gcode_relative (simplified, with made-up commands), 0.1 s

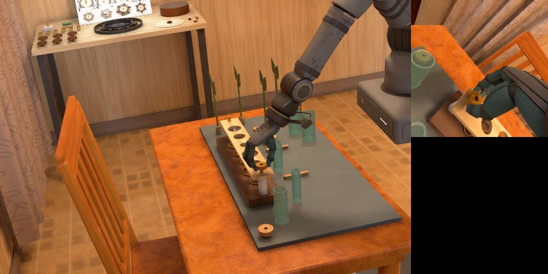R 531 195 123, 3 -1 -100, 98 18 3, 20, tips 13 22 104, 18 56 105, 4 54 105. Base. Camera 752 1483 845, -6 -90 -43, -99 12 -11

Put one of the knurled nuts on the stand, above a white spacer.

G91 G1 X0.1 Y0.1 Z-0.5 A0.0 B0.0 C0.0 S5.5
M100 (thumb) 0.4 -1.1 0.4
